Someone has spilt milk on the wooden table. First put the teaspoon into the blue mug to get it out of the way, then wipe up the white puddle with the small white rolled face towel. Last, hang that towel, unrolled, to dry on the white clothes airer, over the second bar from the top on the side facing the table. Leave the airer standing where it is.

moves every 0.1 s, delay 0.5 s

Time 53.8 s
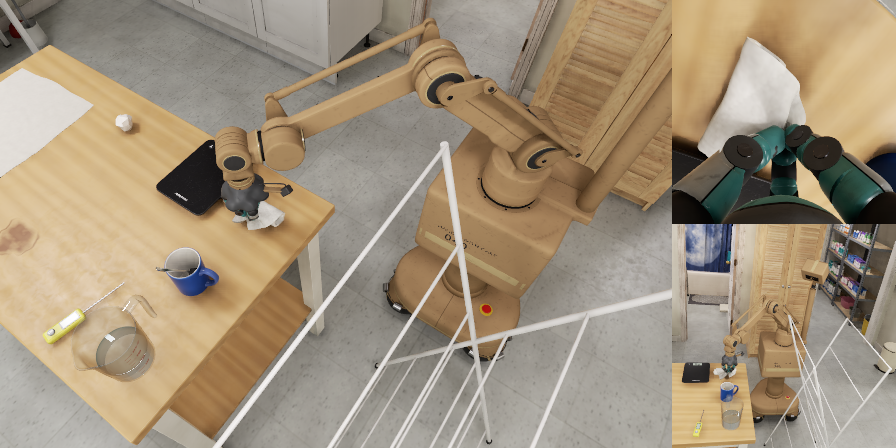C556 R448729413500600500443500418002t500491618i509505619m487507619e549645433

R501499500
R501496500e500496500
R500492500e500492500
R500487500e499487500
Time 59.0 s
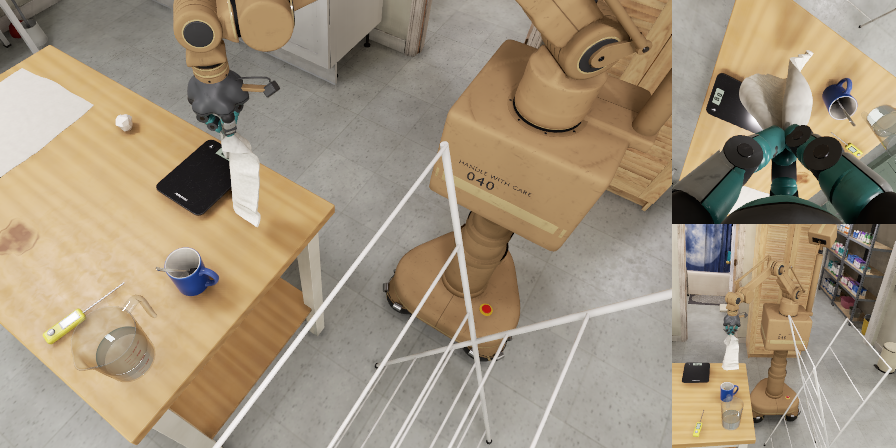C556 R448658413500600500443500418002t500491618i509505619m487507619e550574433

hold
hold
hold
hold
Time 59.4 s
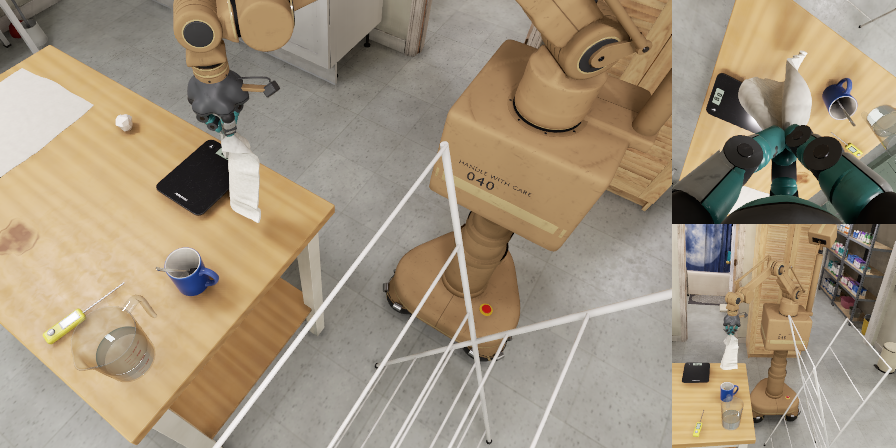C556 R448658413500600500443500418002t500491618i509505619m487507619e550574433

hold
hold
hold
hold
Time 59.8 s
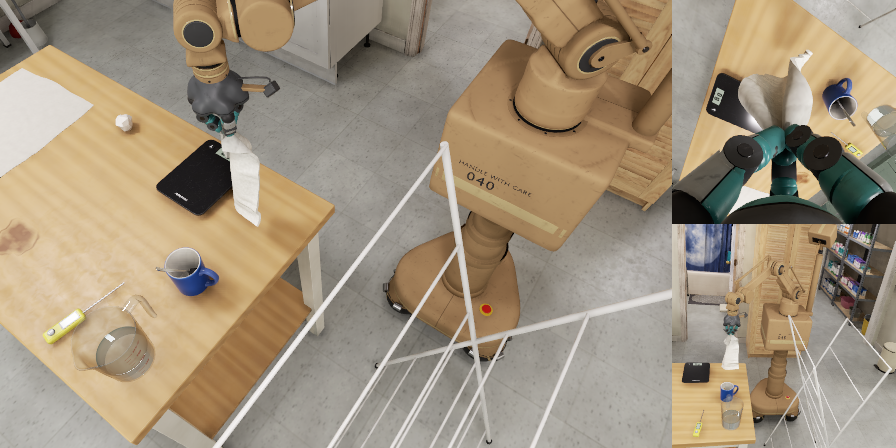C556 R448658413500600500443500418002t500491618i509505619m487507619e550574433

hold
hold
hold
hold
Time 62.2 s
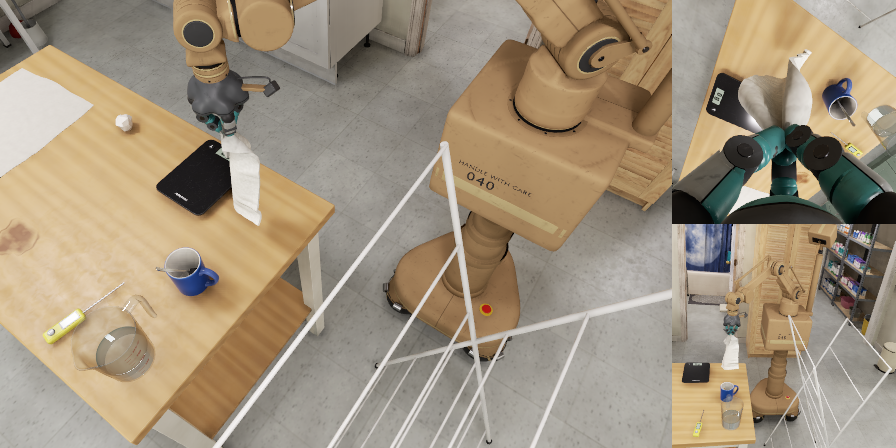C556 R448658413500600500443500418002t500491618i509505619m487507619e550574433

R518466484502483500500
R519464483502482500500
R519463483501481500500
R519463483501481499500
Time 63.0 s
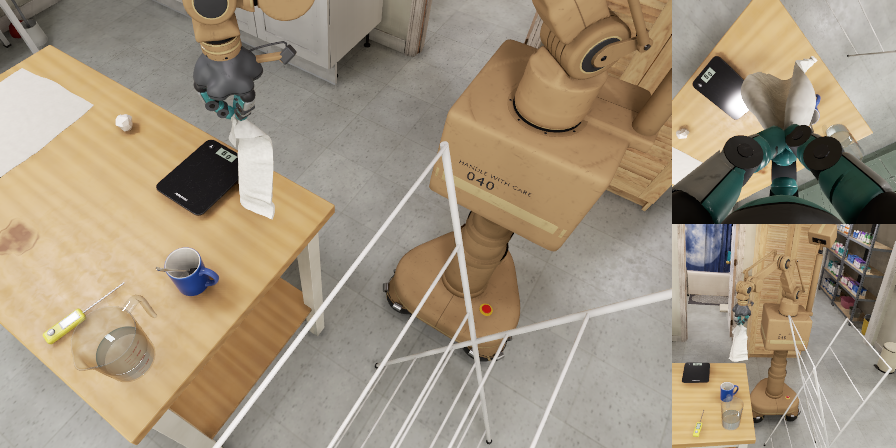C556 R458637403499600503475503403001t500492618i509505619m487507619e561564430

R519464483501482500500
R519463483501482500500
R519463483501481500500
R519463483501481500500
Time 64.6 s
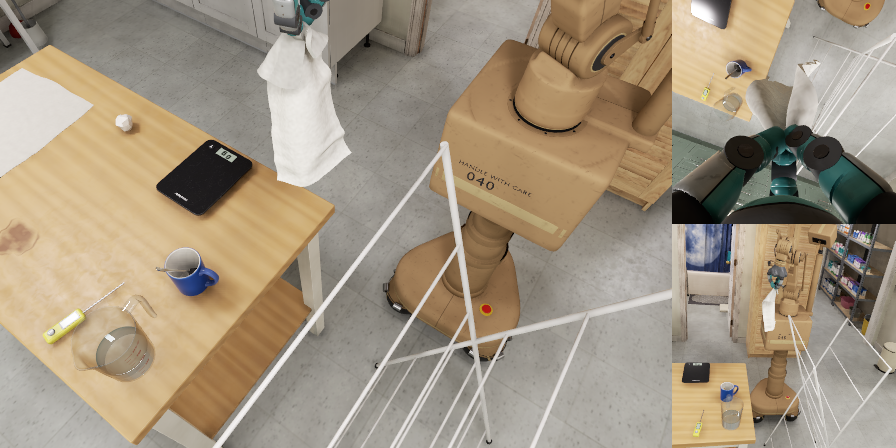C556 R490574373494599508576510436001t500492617i508505619m487507619e580554422

R535494474501487499500
R536496474501488499500
R535499474501488500500
R534502476501489500500
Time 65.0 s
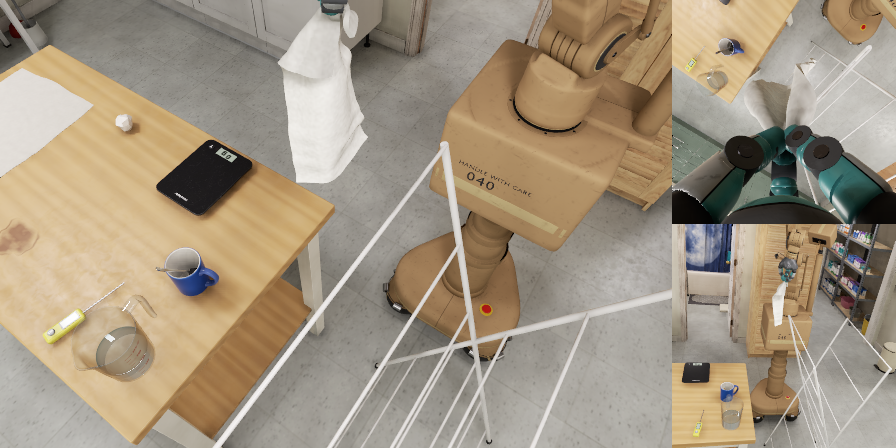C556 R500563364491599509590511457001t500492617i508505619m487507619e580556417

R531507478501490501500
R525514482502492502500
R519520486503493503500
R514527490504495504500
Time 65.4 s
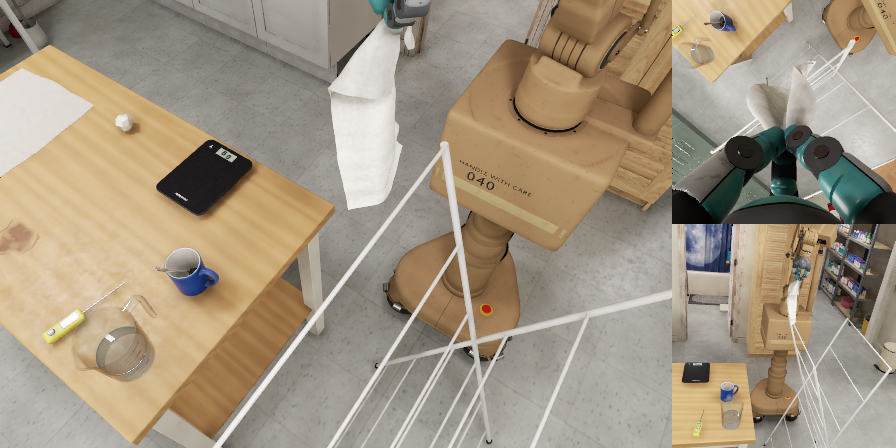C556 R515560352490599509596512476000t500492617i508505619m487507619e586554415

R509534494504497506500
R504541497505498507500
R500546500506499508500
R498548501506500508500
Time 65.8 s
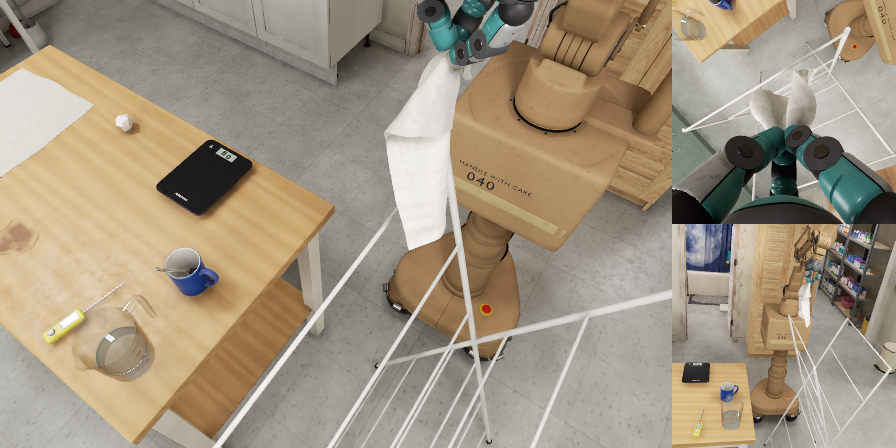C556 R528563343487599510599514491000t500492617i508505619m487507619e594551416

R498548501505500508500
R498549501505500508500
R499549502506500508500
R499547501506500507500
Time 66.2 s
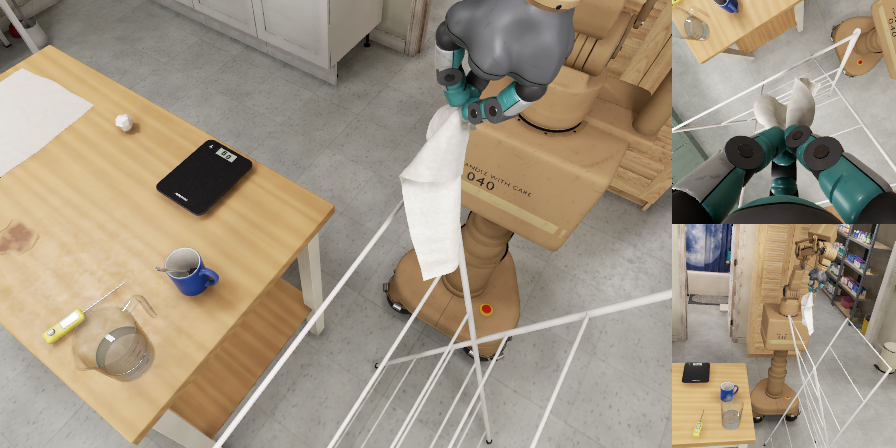C556 R532578339478596515597523498000t500492617i508505619m487507619e601548421

R499545500505500507500
R500544500504500506500
R501541500503500505500
R501539500502500504500
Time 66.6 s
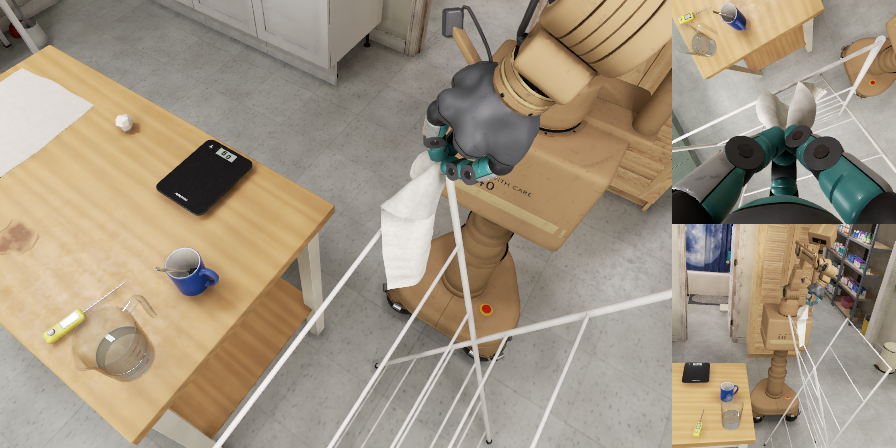C556 R531599340466591523594534500000t500492617i508505619m488507619e604547422

R502537499502500502500
R503534498501500501500
R503532497501500501500
R503528498
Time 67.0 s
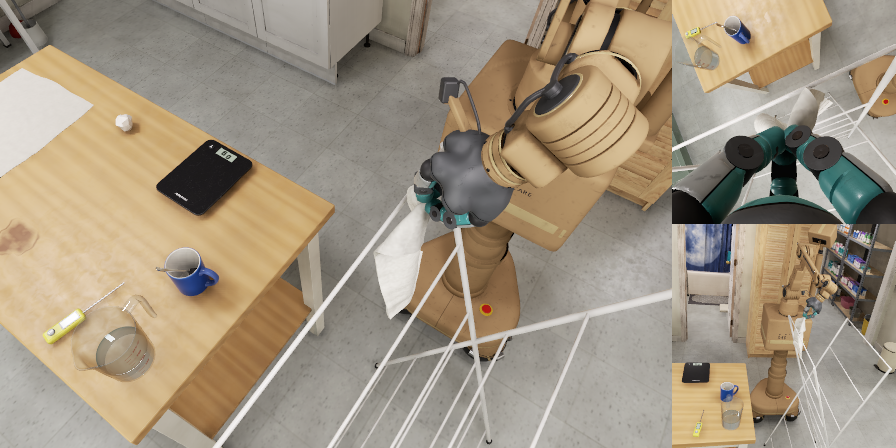C556 R531620340457585530590544504000t500492617i508505619m488507619e602549418

R503523498
R503518499
R503514499
R502509499
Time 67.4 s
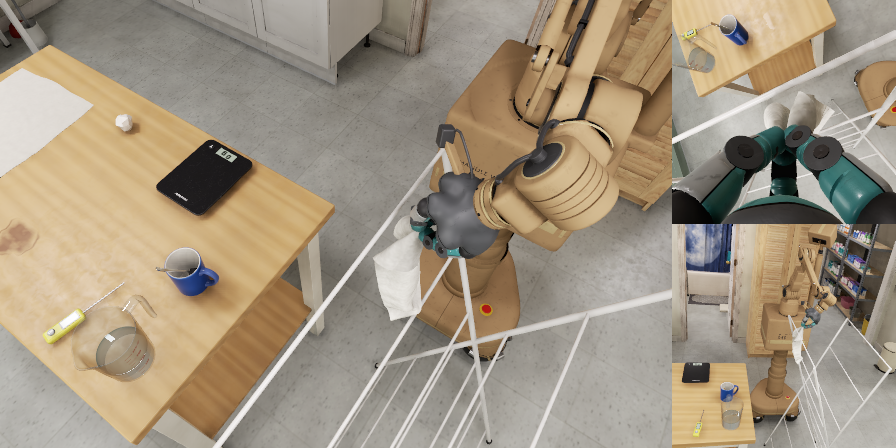C556 R531636340453582532588548505000t500492617i508505619m488507619e600551411

R501505499
hold
hold
hold
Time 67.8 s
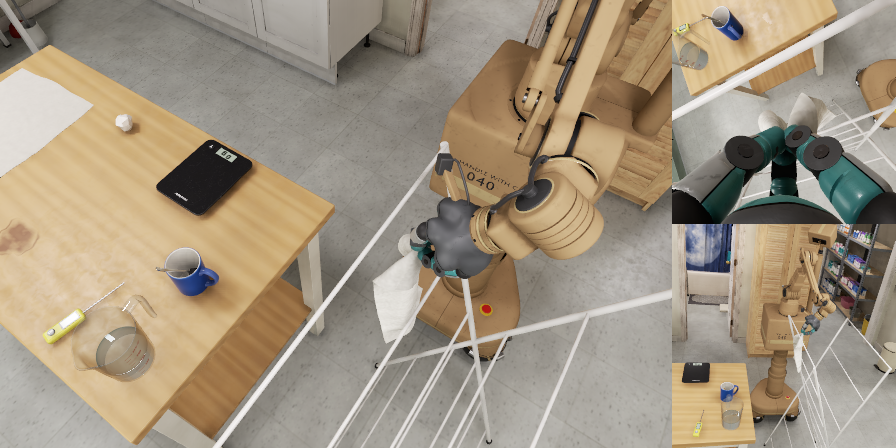C556 R533647339453582533587548505000t500492617i508505619m488507619e598554406

R500500501
hold
hold
hold
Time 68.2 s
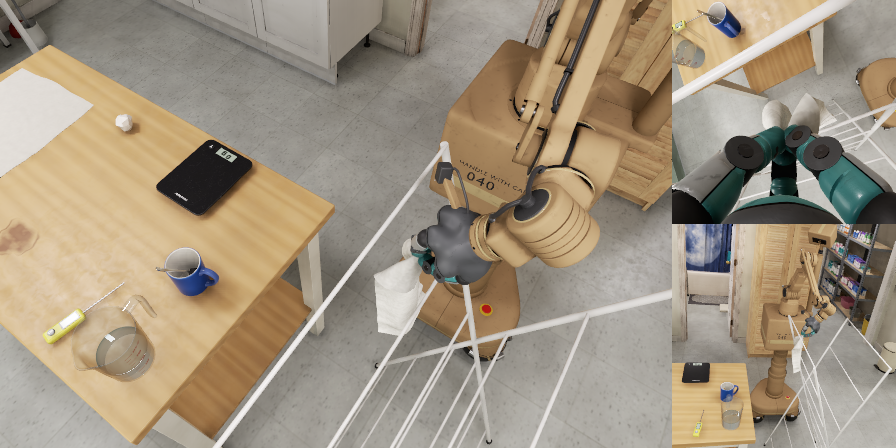C556 R533650338453582533588548505000t500492617i508505619m488507619e598555404

hold
hold
hold
hold
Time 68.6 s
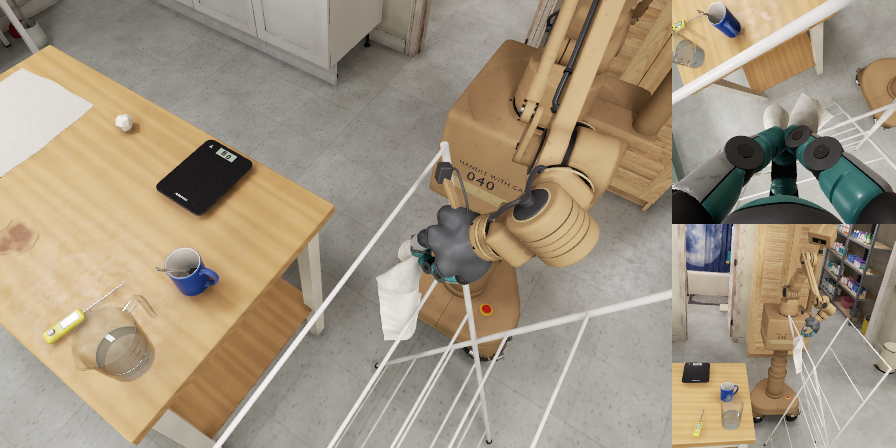C556 R533650339453582533588548505000t500492617i508505619m488507619e598555404

hold
hold
hold
hold
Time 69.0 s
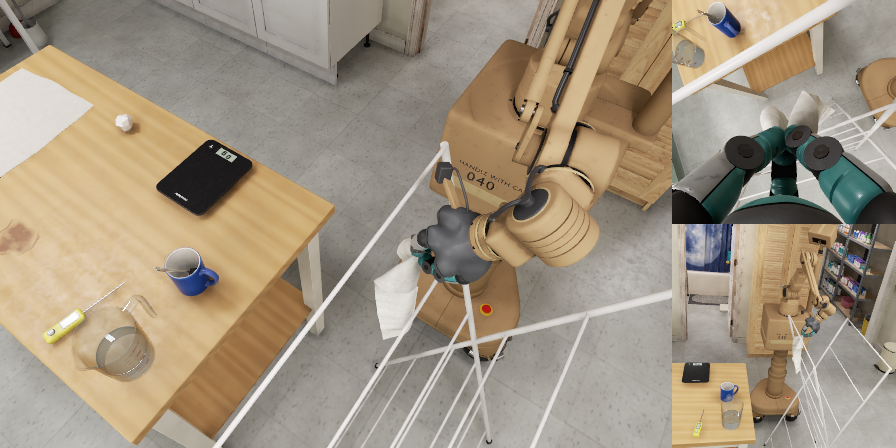C556 R533650339453582533588548505000t500492617i508505619m488507619e598555404

hold
hold
hold
hold
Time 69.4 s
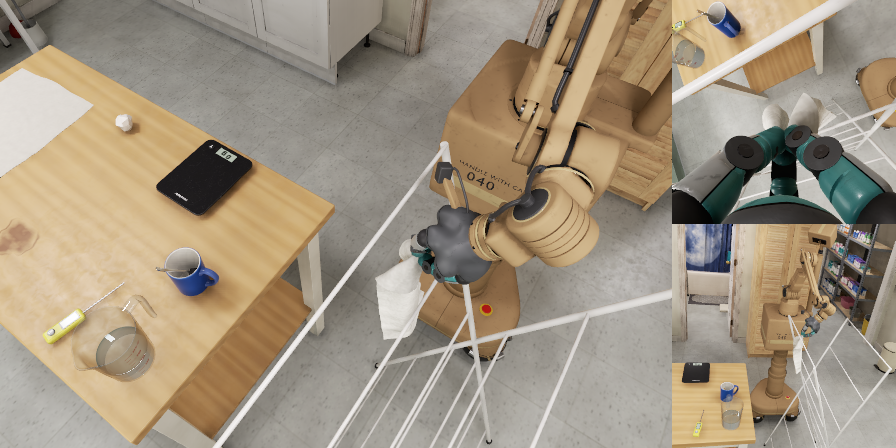C556 R533650339453582533588548505000t500492617i508505619m488507619e598555404

hold
hold
hold
hold
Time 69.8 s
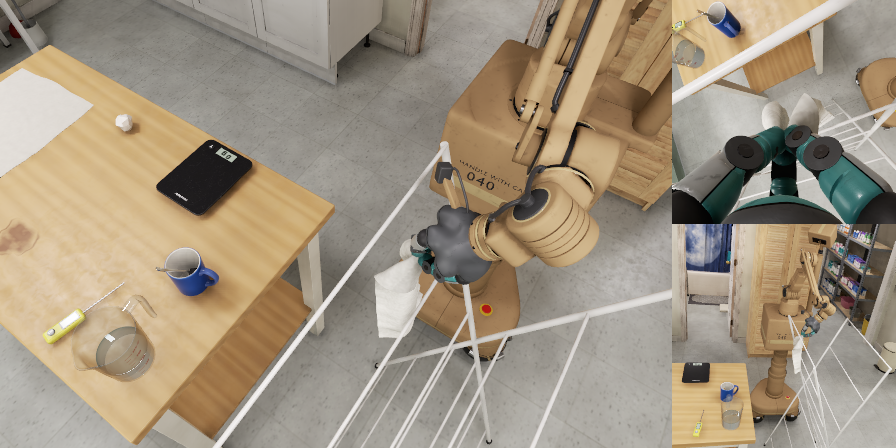C556 R533650339453582533588548505000t500492617i508505619m488507619e598555404

hold
hold
hold
hold
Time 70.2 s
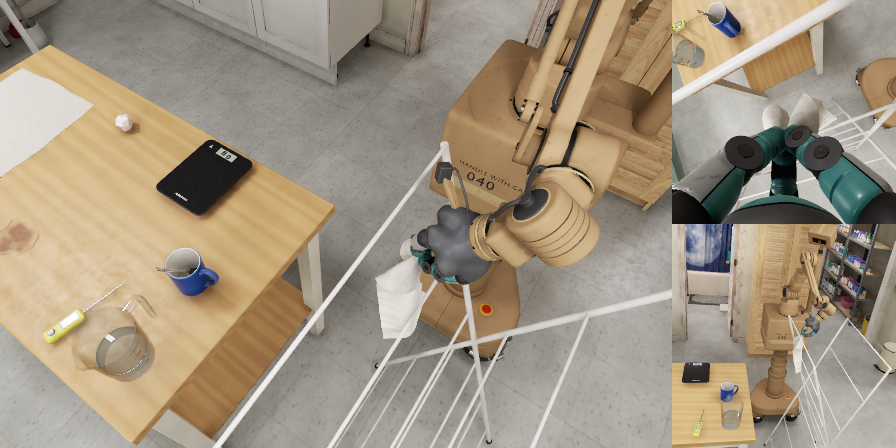C556 R533650339453582533588548505000t500492617i508505619m488507619e598555404

hold
hold
hold
hold
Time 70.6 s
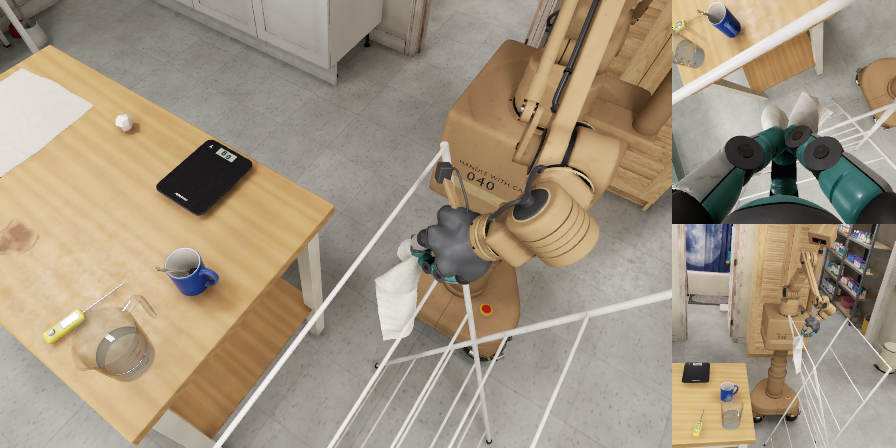C556 R533650339453582533588548505000t500492617i508505619m488507619e598555404

hold
hold
hold
hold
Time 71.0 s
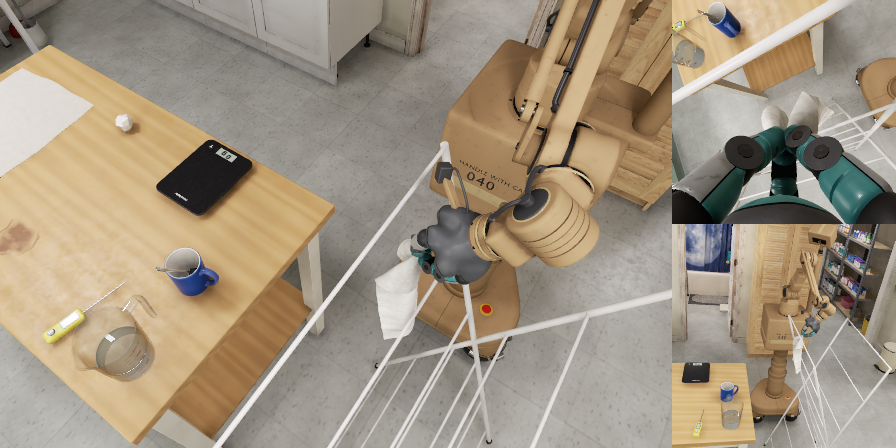C556 R533650339453582533588548505000t500492617i508505619m488507619e598555404

hold
hold
hold
hold
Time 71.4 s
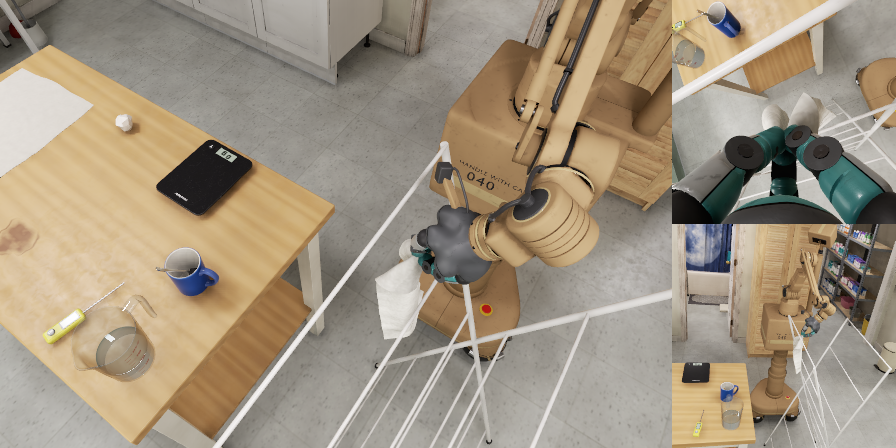C556 R533650339453582533588548505000t500492617i508505619m488507619e598555404

hold
hold
hold
hold
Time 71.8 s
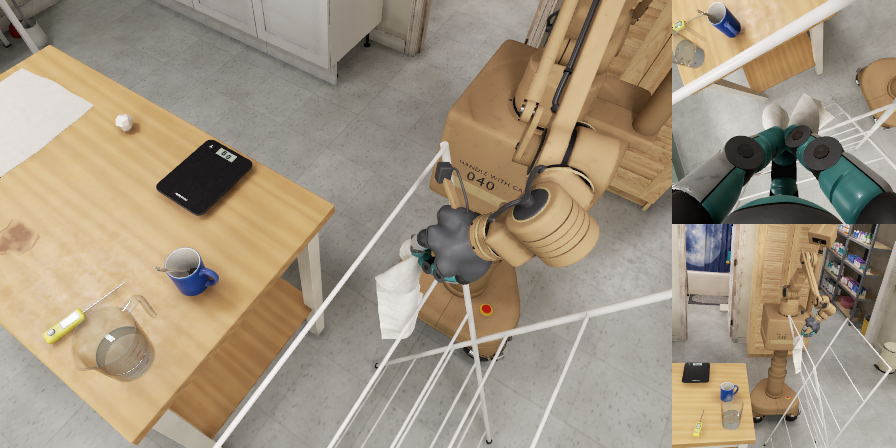C556 R533650339453582533588548505000t500492617i508505619m488507619e598555404

hold
hold
hold
hold
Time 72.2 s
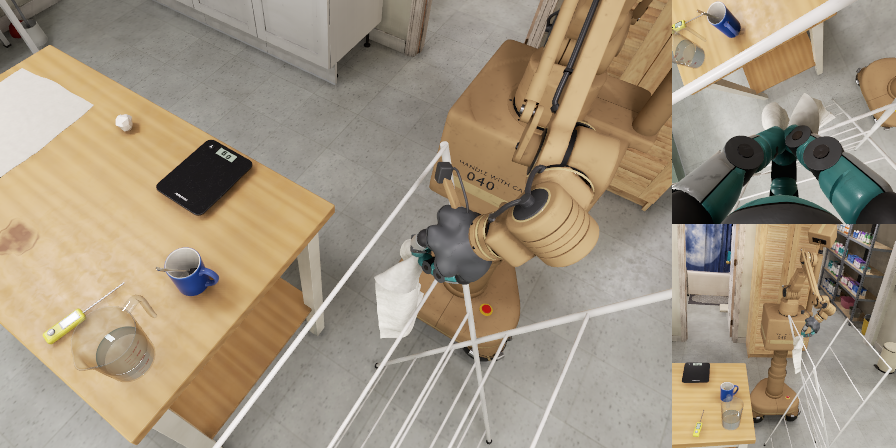C556 R533650339453582533588548505000t500492617i508505619m488507619e598555404

hold
hold
hold
hold
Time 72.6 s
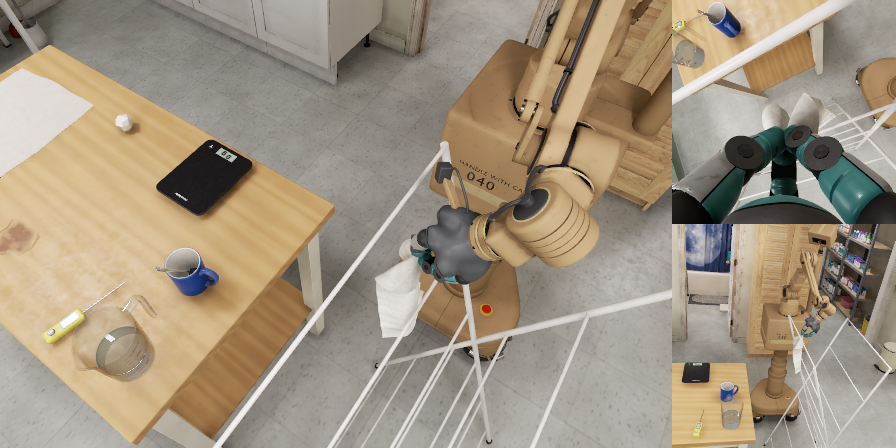C556 R533650339453582533588548505000t500492617i508505619m488507619e598555404

hold
hold
R502503498
R505507497500498499500
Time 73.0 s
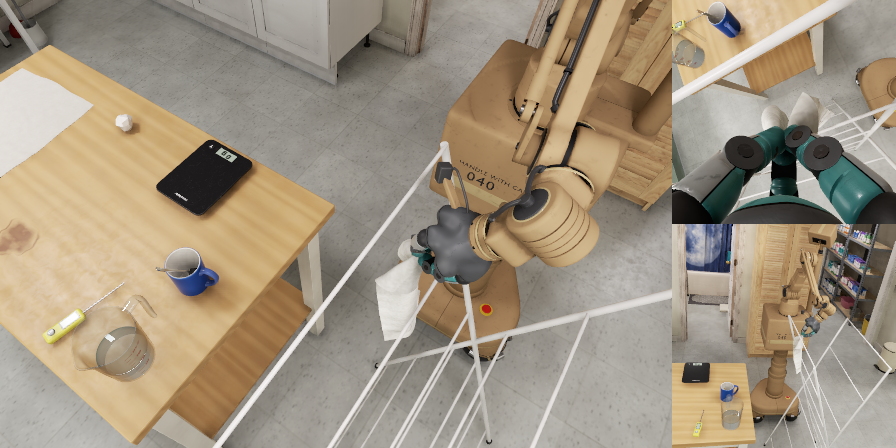C556 R533650339453582533588548505000t500492617i508505619m488507619e598555404

R509513494501497497500
R512519492501496496500
R513524491501496497500
R512526492501497498500
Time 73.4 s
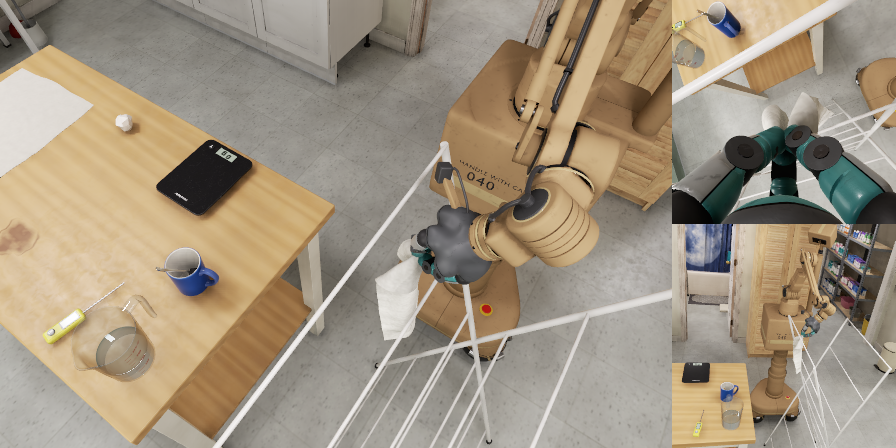C556 R533650339453582533588548505000t500492617i508505619m488507619e598555404

R510527493
R510527494
R511524494
R512520492
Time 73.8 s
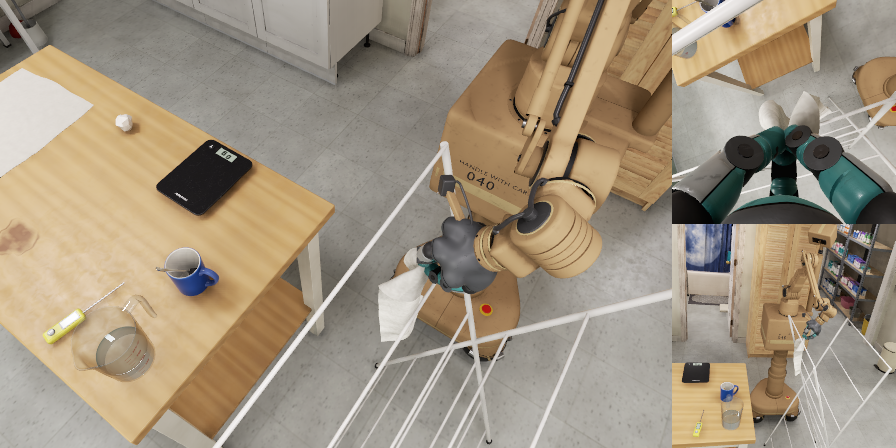C556 R536656336455583532589545509000t500492617i508505619m488507619e597557401

R514516490
R516514489
R517513489
R517513489
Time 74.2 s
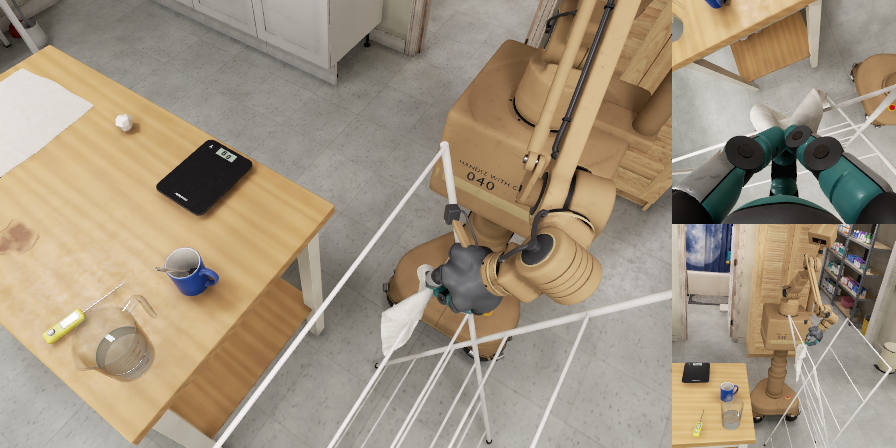C556 R541667333455584531589544512000t500492617i508505619m488507619e597562394

R515513490
R514515491
R511517493
R509520494
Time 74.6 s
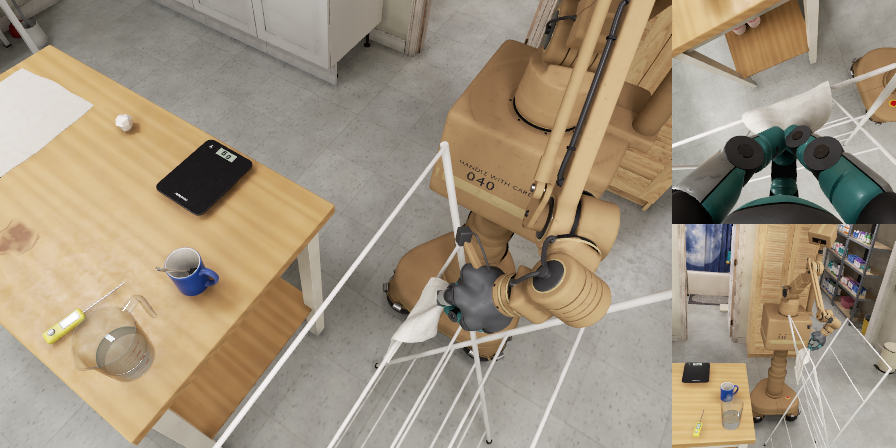C556 R547675329455584531589543512000t500492617i508505619m488507619e597566388

R508521495
R507522495501500500500
R506521496501500501500
R505521496
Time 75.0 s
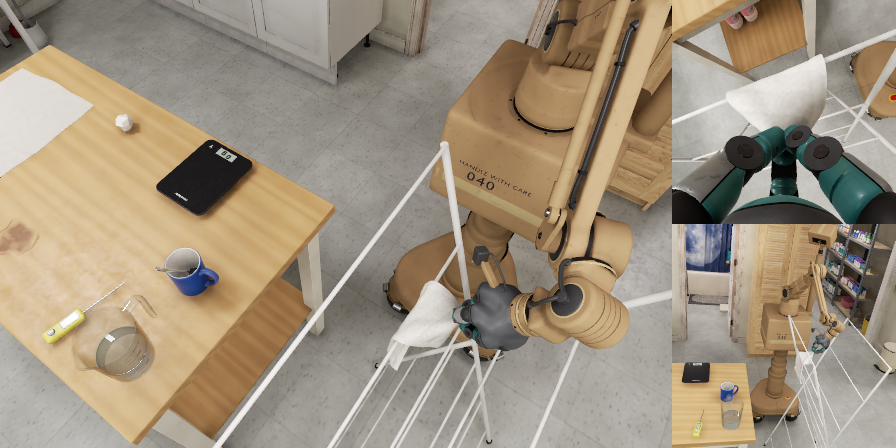C556 R554681324455584531589543512000t500492617i508505619m488507619e599571383

R503521498
R500520500
R498519502
R496518503500500501500
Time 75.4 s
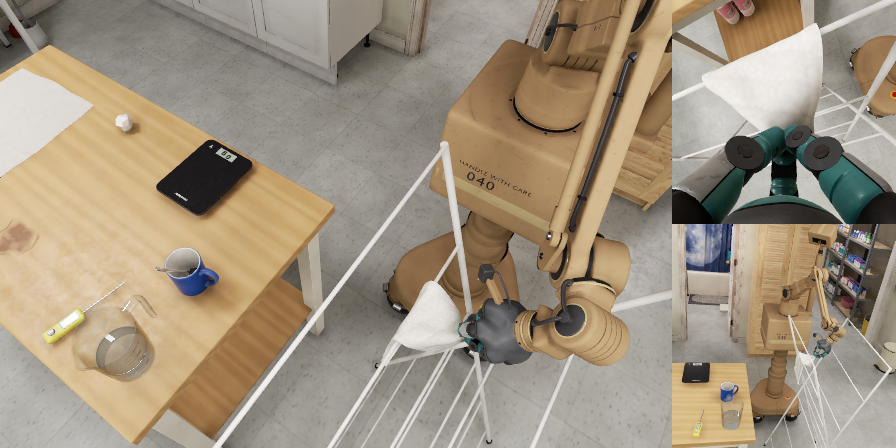C556 R557691322455583532589543512000t500492617i508505619m488507619e600577377

R495518504
R495518504501500500500
R496517504
R496515503
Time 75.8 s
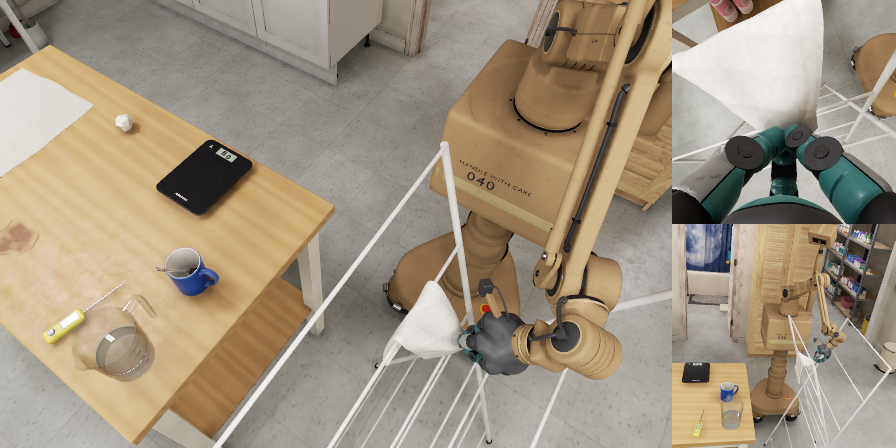C556 R558700321454583532589544512000t500492617i508505619m488507619e599584372

R497511502500500501500
R498506501
R499502501
hold
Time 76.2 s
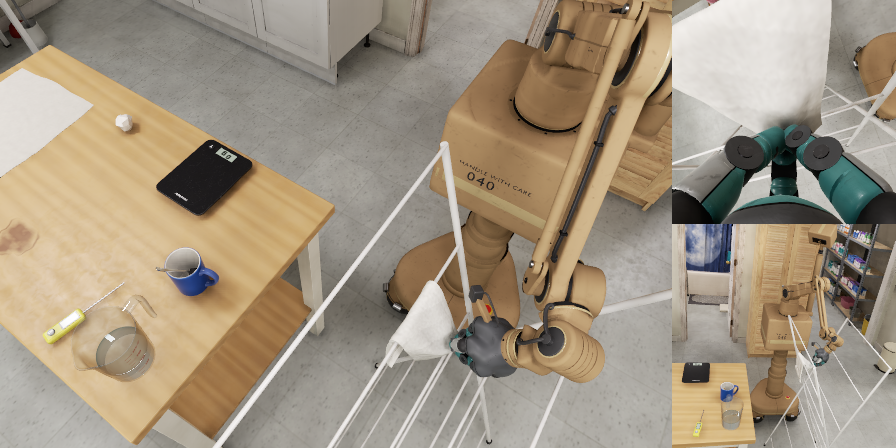C556 R556708322454582533588545513000t500492617i508505619m488507619e598590368

hold
R500500500
hold
hold
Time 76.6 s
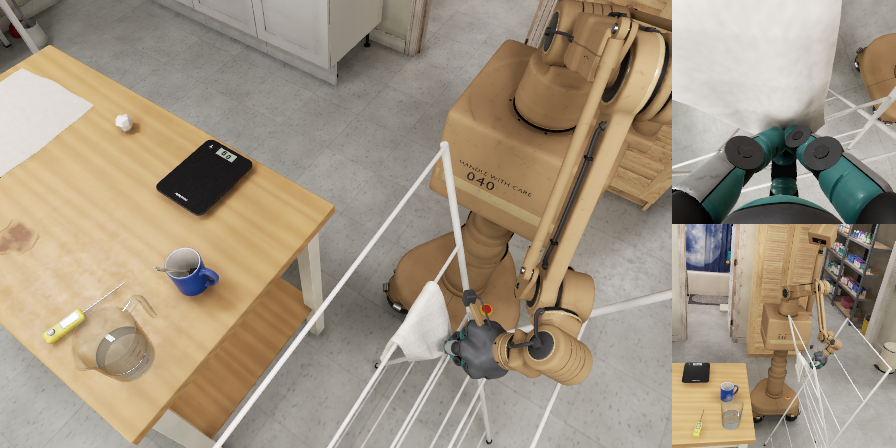C556 R555713323453582533588545513000t500492617i508505619m488507619e597594367

hold
hold
hold
hold
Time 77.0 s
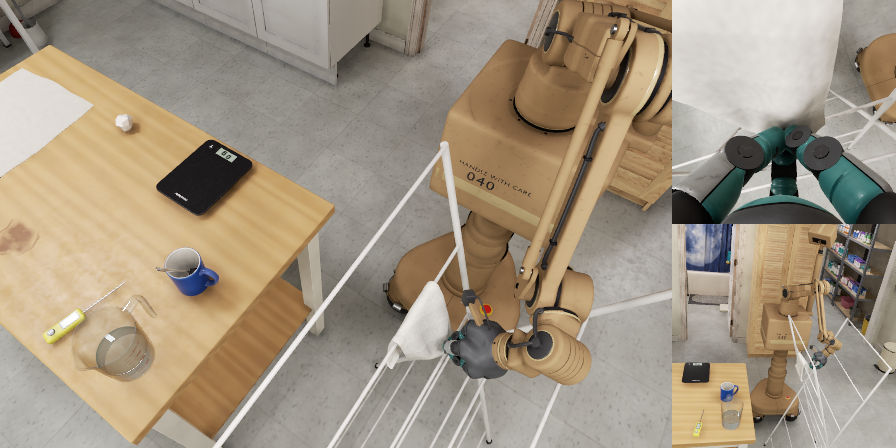C556 R555713323453582533588545513000t500492617i508505619m488507619e596594366

hold
hold
hold
hold
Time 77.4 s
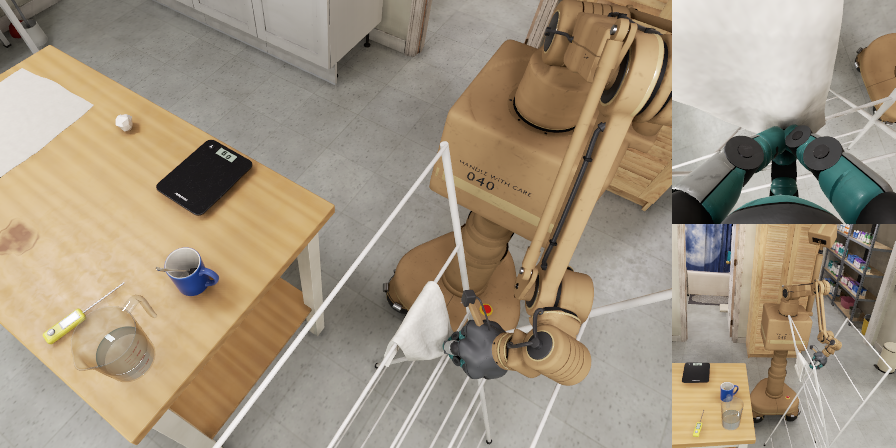C556 R555713323453582533588545513000t500492617i508505619m488507619e596594366

hold
hold
hold
hold
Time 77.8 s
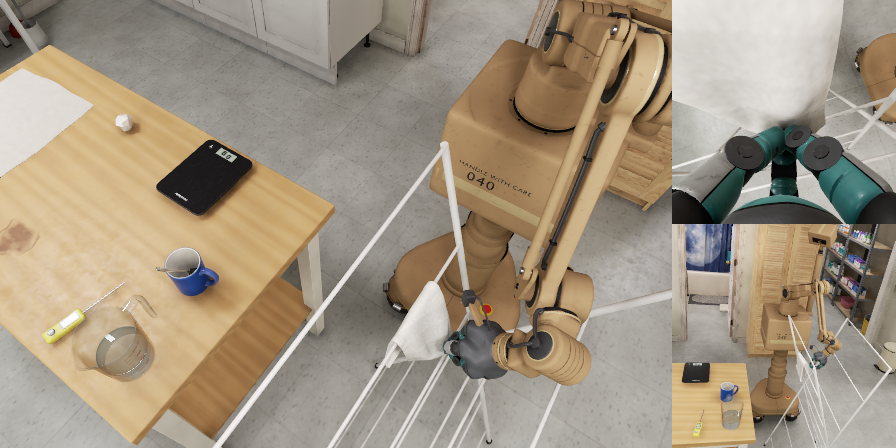C556 R555713323453582533588545513000t500492617i508505619m488507619e596594366

hold
hold
hold
hold
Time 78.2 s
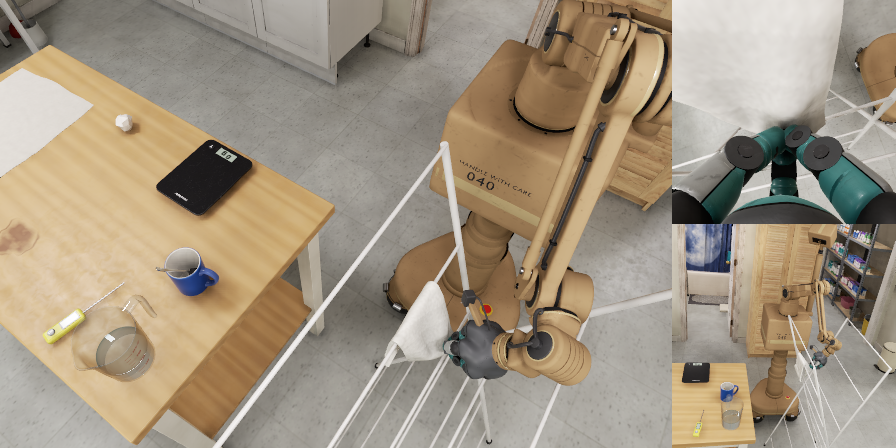C556 R555713323453582533588545513000t500492617i508505619m488507619e596594366

Rt500509492i488493488m514492487
Rt500497498i501501498m502499495
Rt500481503i514508501m489506500
Rt500478503i519511502m484509501
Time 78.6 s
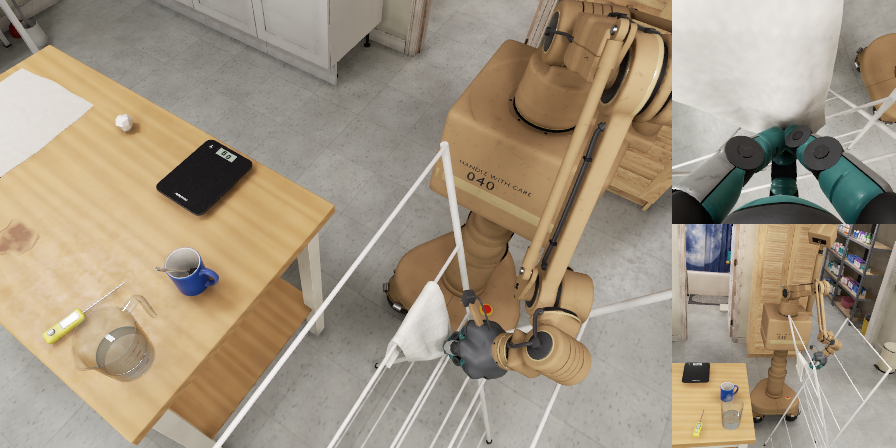C556 R555713323453582533588545513000t500492617i508505619m488507619e596594366

Rt500481502i520512501m483510502
Rt500487500i513508501m489506502
Rt500494500
hold
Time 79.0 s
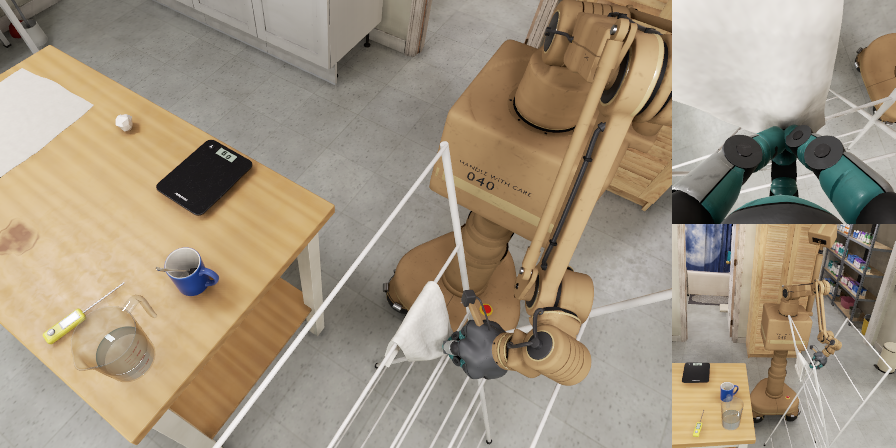C556 R555713323453582533588545513001t500491617i509505618m487507618e596594366

hold
hold
hold
hold
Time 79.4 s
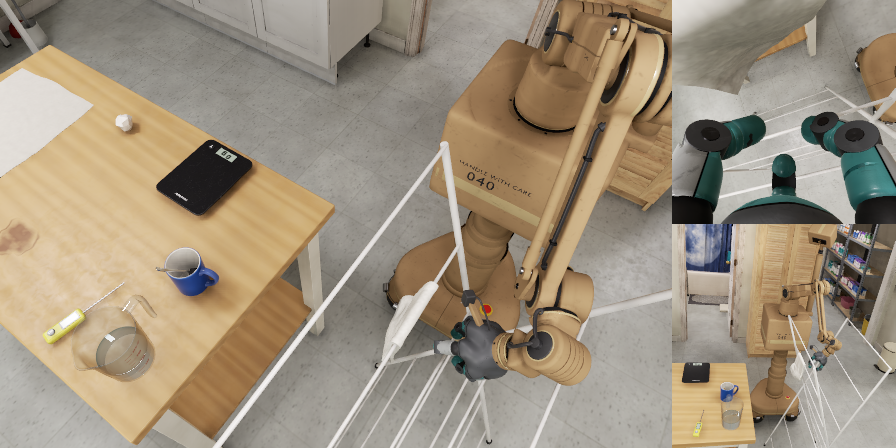C556 R555713323453582533588545513039t500470619i526515619m473515619e596594366

hold
hold
hold
hold
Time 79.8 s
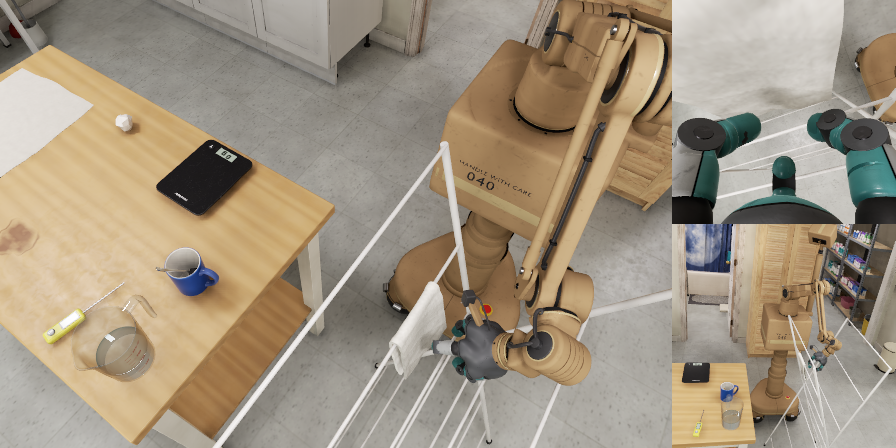C556 R555713323453582533588545513045t500467620i529516619m472516619e596594366

R501499500
R503498498
R507497495
R511496493
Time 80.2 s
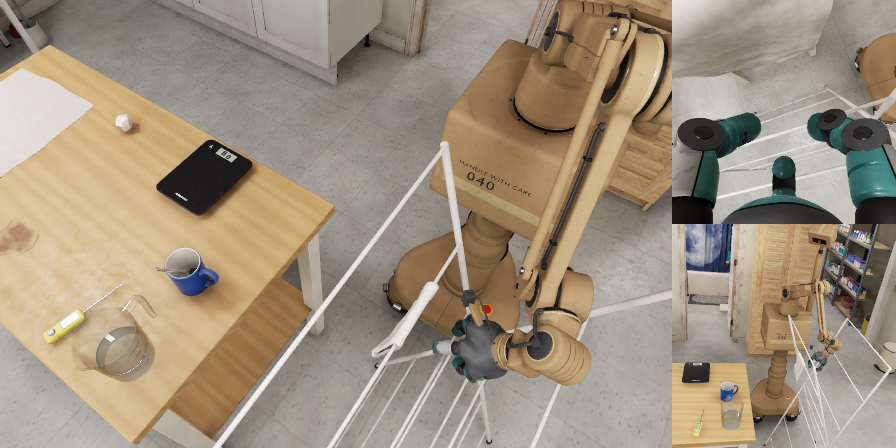C556 R555713323453582533588545513045t500467620i529517619m472516619e596594366

R514492491
R515486491499501499500
R512477493497503498500
R508469495496505497500
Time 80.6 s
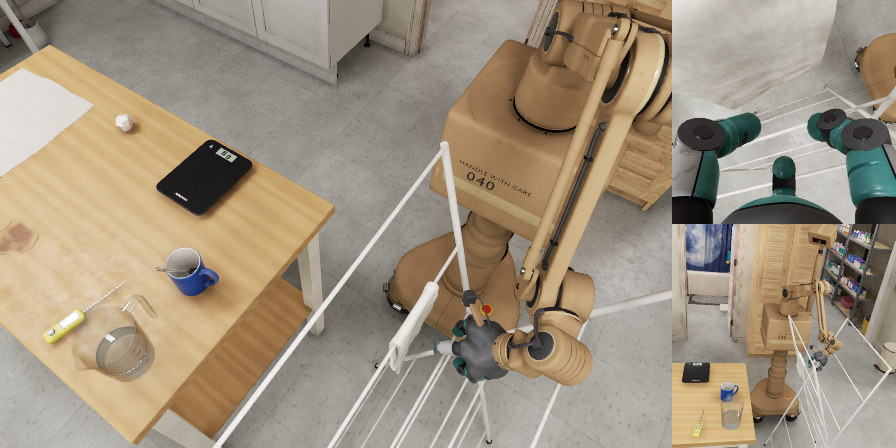C556 R555713323453582533588545513045t500467620i529517619m472516619e597594366

R504462497495507496500
R501456499494508495500
R500453501493508495500
R499453502493508495500
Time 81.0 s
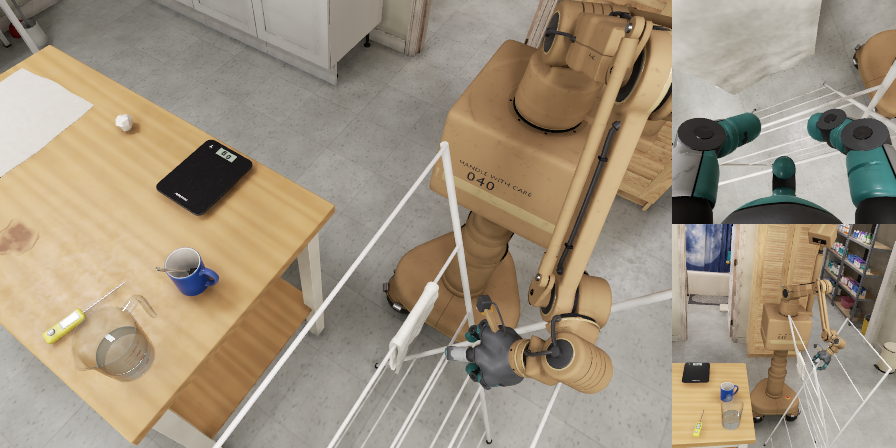C556 R561709319453582533588545512045t500467620i529517619m472516619e600592367

R499453501493508495500
R500453501493509495500
R500454501493509495500
R499454501493508495500
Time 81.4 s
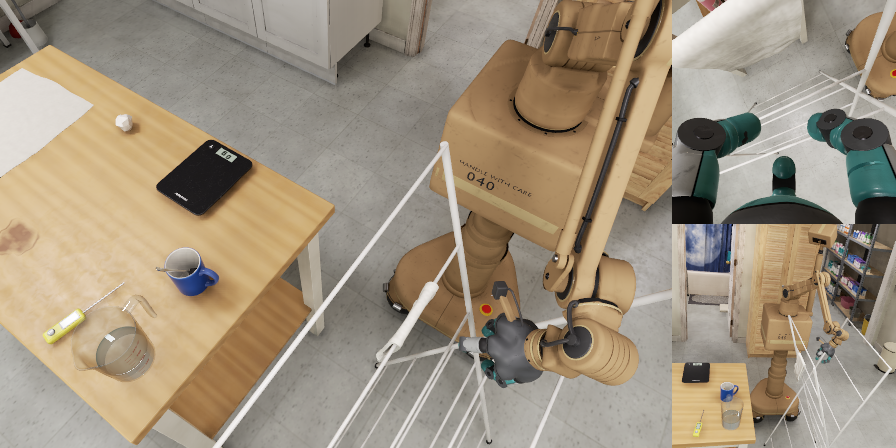C556 R563694317461587531591541500045t500467620i529517619m472516619e601580374

R499456501494508495500
R499461501495507496500
R499471500496505497500
R500481500497503498500
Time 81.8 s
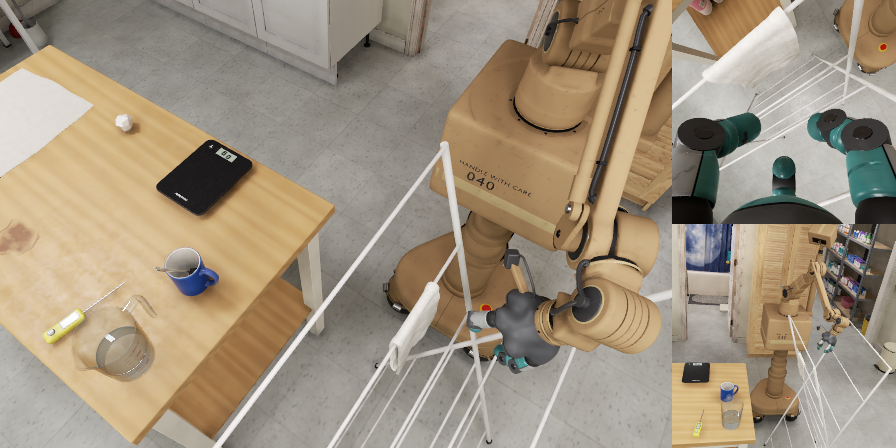C556 R563673317472592526593533485045t500467620i529517619m472516619e601566387

R500490500498502499500
R500496500
hold
hold
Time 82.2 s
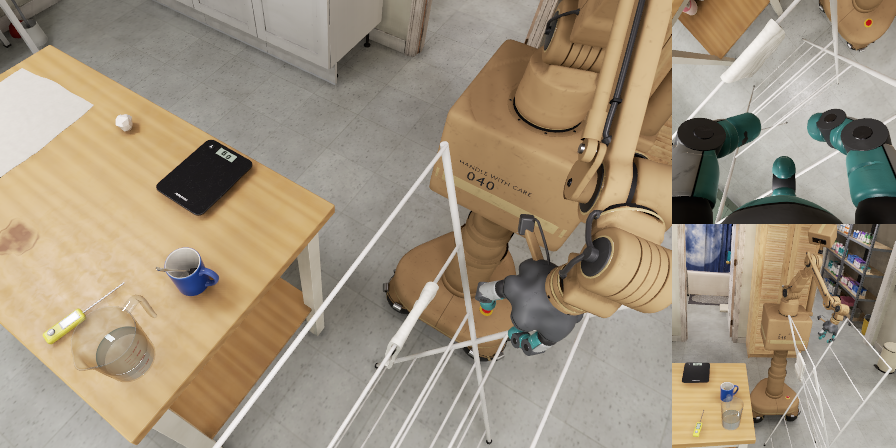C556 R563655318481596520592525471045t500467620i529517619m472516619e602558398

hold
hold
hold
hold
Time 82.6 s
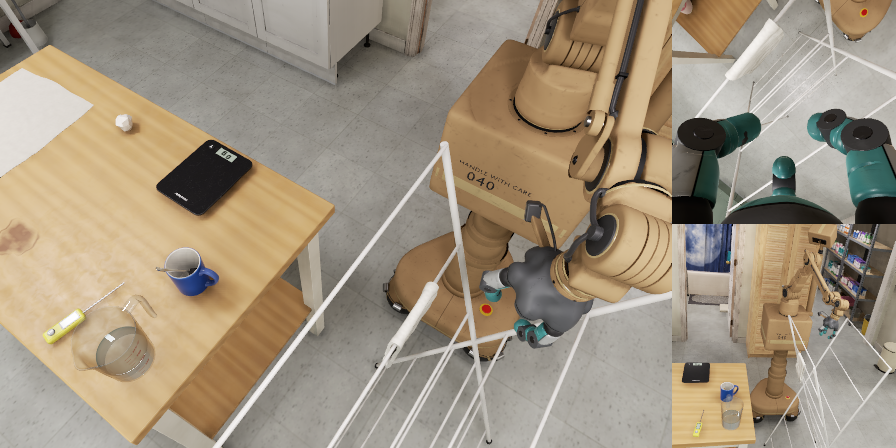C556 R563649317483597517592522467045t500467620i529517619m472516619e603556402

hold
hold
hold
hold
